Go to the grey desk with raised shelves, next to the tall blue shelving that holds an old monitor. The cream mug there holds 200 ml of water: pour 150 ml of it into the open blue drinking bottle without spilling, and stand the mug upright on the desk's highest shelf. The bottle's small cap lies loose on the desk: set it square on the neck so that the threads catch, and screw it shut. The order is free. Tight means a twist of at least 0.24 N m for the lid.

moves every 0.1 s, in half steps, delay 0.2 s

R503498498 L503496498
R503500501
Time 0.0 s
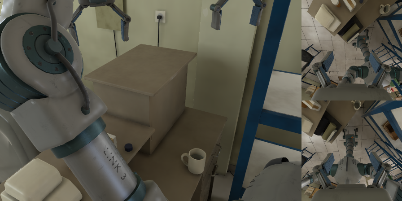C532 R549542399499600500596501529096e613526369 L471545382500600500596500529096e464529312

R500508512500506500500
R496524531499512503500
R488542552498520504500
R483562574498528504500e485538555 L504498500
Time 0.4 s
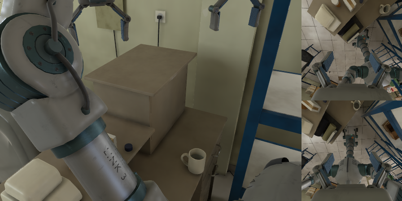C532 R549543401499600499597501526096e613527370 L471544382500600500596500529096e465529312

R479584591499534506500e485550566
R478606604499540506500e486560571
R481626612498544504500e483572574
R484648614498548504500e484584576
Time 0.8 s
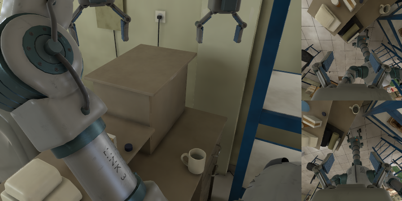C532 R544559418496600498600504504096e611534380 L471545382500600500596500529096e465529312

R490668611499550503500e486596575
R495686605500552500500e487606570
R501698592502552499500e487610562
R509708577502552499500e492618555
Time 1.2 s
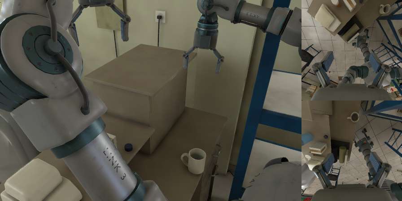C532 R540594443494600497594505467096e607552396 L471545382500600500596500529096e464529312

R516710559502548496500e493622545
R522706543502544496500e497618533
R526694526505540497500e503614524
R528678511505534497500e503608517
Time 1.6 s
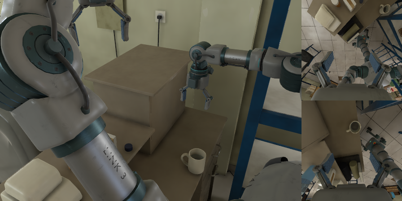C532 R541640459496600497576501435096e605577408 L471545382500600500596500529096e464529312

R528656499503528498500e503596508
R528632492503524498500
R523604488503520498500
R518576487502514499500
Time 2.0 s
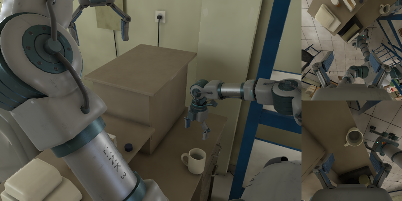C532 R546674462499600499559500419096e606599411 L471545382500600500596500529096e464529312

R512544490502508499500
R507516496
R503500498
hold
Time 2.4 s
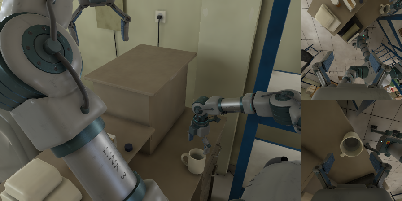C532 R550692460500600500550499413096e607609411 L471545382500600500596500529096e464529312

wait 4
R505494497
R506494494
hold
R503496498
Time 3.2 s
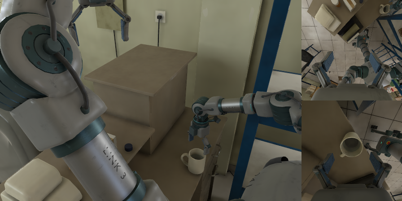C532 R550692460500600500550500413096e607609411 L471545382500600500596500529096e464529312

hold
hold
L504498500
L508502505502496499500
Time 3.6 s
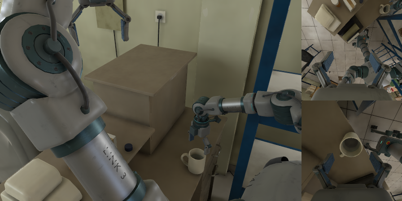C532 R550692460500600500550500413096e608608411 L471545382500600500596500529096e464529312

L512508511503494498500
L517514520506490494500
L523520528506486491500
L527526535508482490500
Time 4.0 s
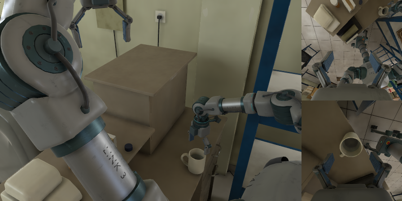C532 R550692460500600500550500413096e608608411 L472546384501600501595498532096e464529312

L535530540509478487500
L541534545508474483500
L548538550510470479500e485520528
L555542553510466475500
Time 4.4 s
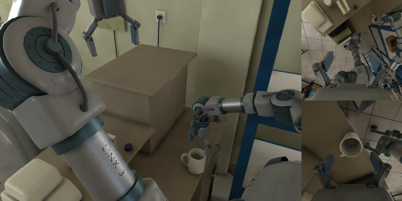C532 R550692460500600500550500413096e608608411 L478553392509599507588489545096e463530315

L560544554507462470500
L567544554504458465500
L575544552500452460500e481526531
L580544551497448454500e479530530
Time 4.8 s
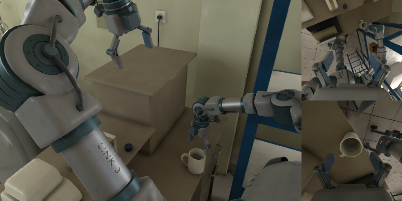C532 R550692460500600500550500413096e608608411 L488562403522596516573473563096e461534319

L580542549494446449500e479532530
L583538545486444445500e480532529
L585532541481442441500e480534532
L583528538474438436500e479538530
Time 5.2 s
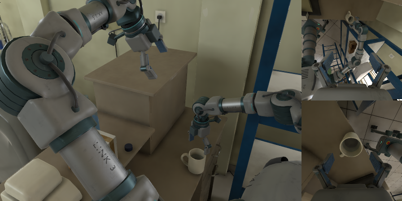C532 R550692460500600500550500413096e608608411 L507573416547584527525458587096e457539325

L578526534468438430500e479540530
L574524531461438427500e479542530
L568518528456438423500e480544529
L555516524451438422500e478546526
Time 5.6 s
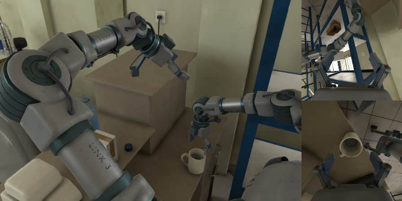C532 R550692460500600500550500413096e608608411 L524580425568563538467481592096e453546330

L544516522445440421500e478548526
L536516520444442419500e480548524
L527520516440444417500e482548523
L516522514439446415500
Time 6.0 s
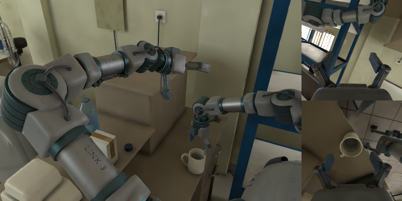C532 R550692460500600500550500413096e608608411 L535585431577538552436543563096e449554335

L505526511440448417500
L495532508442450419500e484550520
L488536503444452419500e486546516
L485536498448454422500e488546515
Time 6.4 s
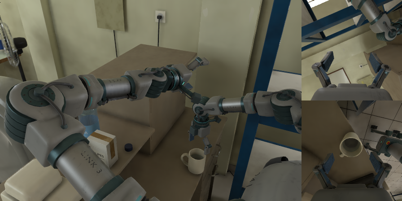C532 R550692460500600500550500413096e608608411 L538591434569520570466594507096e446563339

L480542494449454423500e490544514
L475544490451456427500e490540511
L472546485456456431500e489538509
L468546480461458435500e490536506
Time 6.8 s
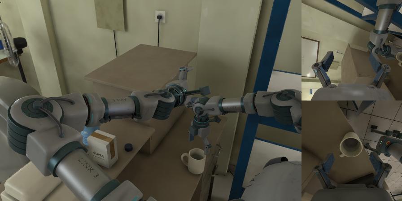C532 R550692460500600500550500413096e608608411 L534598434554515583520593470096e443572341

L469544477467460440500e492532505
L471544476470462445500e494530506
L471542473473462451500e497528507
L473536472478466457500e495526503
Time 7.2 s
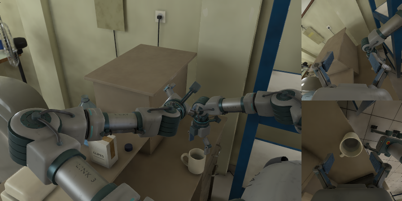C532 R550692460500600500550500413096e608608411 L527609431534519592571558461096e441579342

L476532473481470462500e500522504
L477530474484472467500e500520504
L481526477487474473500e498516504
L484520479491480478500
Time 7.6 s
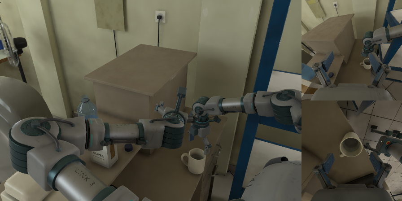C532 R550692460500600500550500413096e608608411 L520619424516528595596520478096e439585342

L488514481491484482500
L493510485494488487500
L496506490497492492500
L500500496498496497500
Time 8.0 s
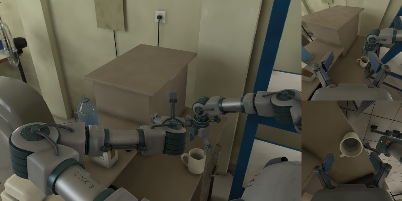C532 R550692460500600500550500413096e608608411 L516623421508533594599504490096e438588342

hold
hold
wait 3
L504494495
hold
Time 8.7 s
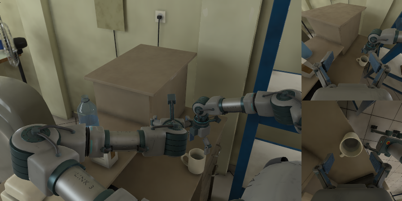C532 R550692460500600500550500413096e608608411 L515624420506535594600500494096e438589343

hold
hold
R502506499
R501516497
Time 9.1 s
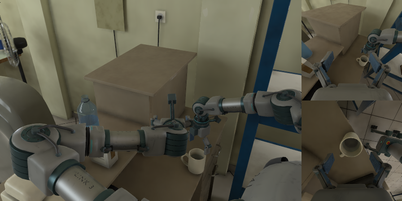C532 R550692460500600500550500413096e608608411 L515624419506534594600500494096e439589343

R501532497
R501544497501500502500
R501546497
R502544499
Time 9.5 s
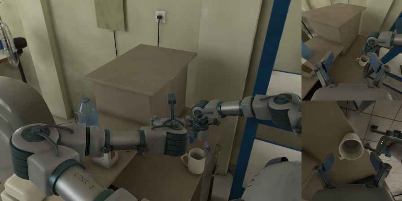C532 R550698460500600500550500413096e606611411 L515624419506535594600500494096e439589343

R502540499
R501534497
R502524496
R502512496
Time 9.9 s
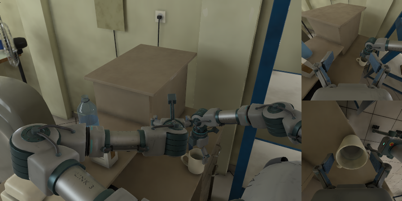C532 R550707460500600500550500413096e603619409 L515624419506535594600500494096e439589343

R502504496
hold
hold
hold
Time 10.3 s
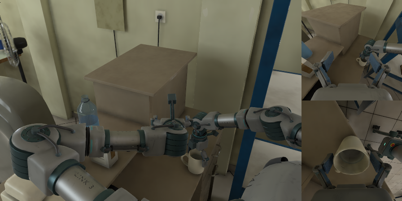C532 R550711460500600500550500413096e601622408 L515624419506535594600500494096e439589343

R502496499500500500460
R501496497500500500460
R502496496500500500460
R503496498500500500460
R503496498500500500490
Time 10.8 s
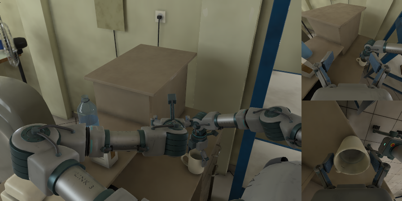C532 R549711460500600500550500413088e601622408 L515624419506535594600500494096e439589343

R503496498500500500490
R503496498500500500490
hold
hold
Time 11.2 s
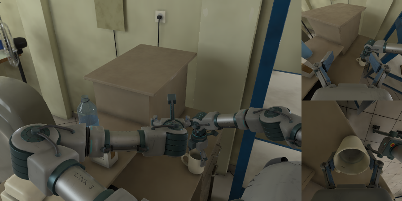C532 R549711460500600500550500413078e601622408 L515624419506534594600500494096e439589343

hold
hold
R503492498
R503486498
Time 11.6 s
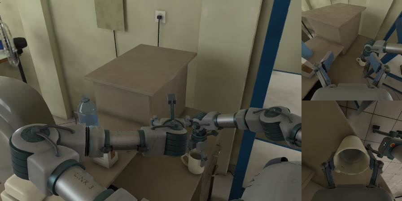C532 R549711460500600500550500413078e601622408 L515624419506534594600500494096e439589343

R502474496
R501462494
R503450493
R503434493
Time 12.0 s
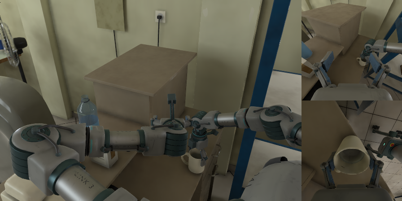C532 R550709460500600500550500413078e602620408 L515624420506535594600500494096e439589343

R500422493
R500414493
R500408488
R501404487
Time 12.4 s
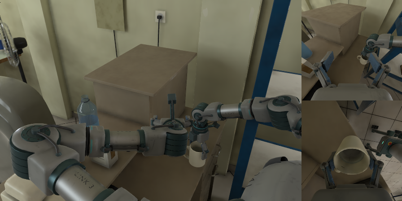C532 R550697459500600500550500413078e607612411 L515624419506534594600500494096e438589343

R500402488
R500402488
R500402488
R500400488
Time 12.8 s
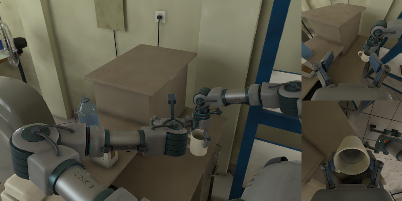C532 R549678458500600500550500413078e612600412 L515624419506534594600500494096e438589343

R499400487
R500400486
R500402486
R499402487
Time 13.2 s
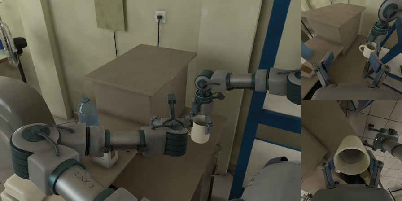C532 R549658455500600500550500413078e615589411 L515624420506535594600500494096e438589343

R498402485e493454488
R499404484e494456487
R498404482e491458486
R498404482e489462486
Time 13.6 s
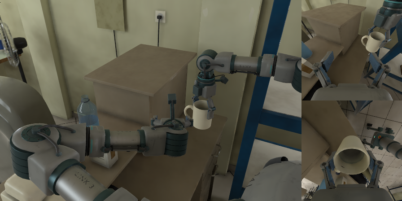C532 R548640453500600500550500413078e616579409 L516624419506535594600500494096e439589343

R498402482e485460484
R499404484
R498404482
R497404481501502502500
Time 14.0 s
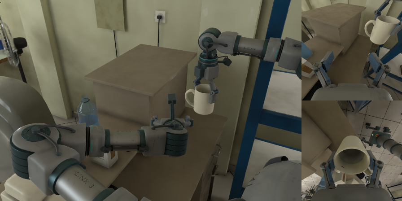C532 R548620450500600500550500413078e616569406 L516624419506535594600500494096e439589343

R499412484
R499422484500500500500
R500436486
R501448490
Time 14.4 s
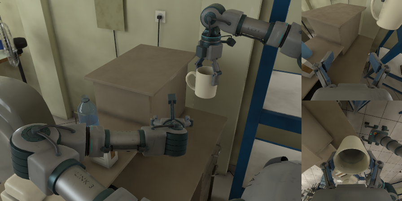C532 R547598447499600500549500413078e613561402 L515624419506534594600500494096e439589343

R502462492
R502474492
hold
R502492496
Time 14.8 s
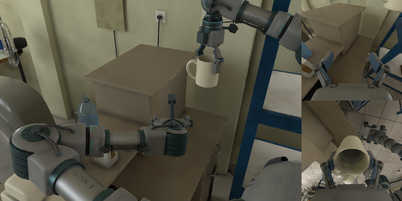C532 R547587445500600500550500413078e609557400 L515624419506535594600500494096e439589343

hold
hold
hold
hold
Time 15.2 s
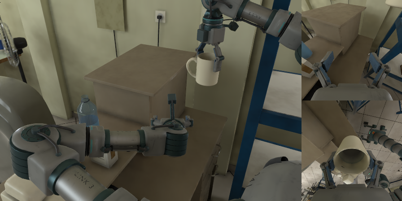C532 R547586444500600500550500413078e608556399 L515624419506535594600500494096e439589343

hold
R504496495
hold
hold
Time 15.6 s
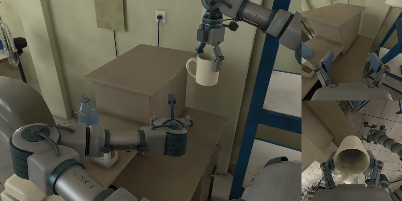C532 R546586444500600500550500413078e608556399 L515624419506535594600500494096e439589343

hold
B501499503
B504497511
B509495522
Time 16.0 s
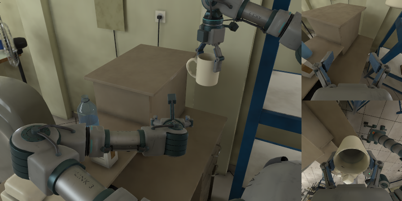C532 R547586444500600500550500413078e609556399 L515624419506535594600500494096e438589343

B514492533
B518490544
B522487554
B525486562
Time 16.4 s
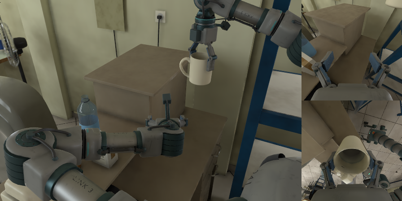C532 R539586446500600500555500416078e604556406 L509624420500534594600500500096e437589339

B528485569
B530484574
B531483576
B532483577
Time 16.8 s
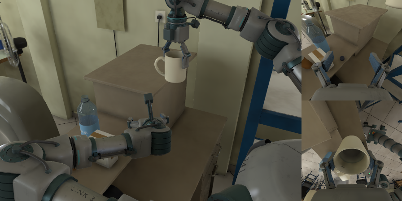C532 R519586452500600500567500426078e587556423 L494624420485535593599500516096e435589327

B532483577
B530484574
B529485570
B526486562
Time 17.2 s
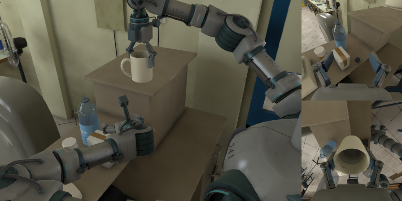C532 R485586452500600500584500446078e561556440 L469624416462535586591500541096e436589312

B522488555
B518489547
B514492535
B510494523
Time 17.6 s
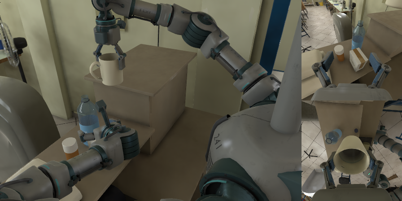C532 R460586447500600500593500463078e537556450 L451624408446535577582500558096e439589299

B505497512
hold
hold
hold
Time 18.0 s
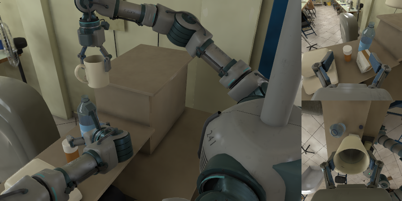C532 R450586443500600500596500471078e527556453 L445624404440535572577500564096e441589295

hold
hold
hold
hold
